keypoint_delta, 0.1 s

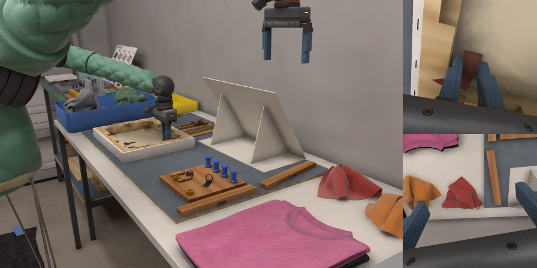R 210 121 1008, 0 100 0, -64 0 76, 110. L -158 483 1489, 0 100 -1, -52 1 85, 19. Base. Camera 530, -1 30 95, 100 4 0

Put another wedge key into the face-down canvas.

R500500500 L510501506510499484490499517 B500500500
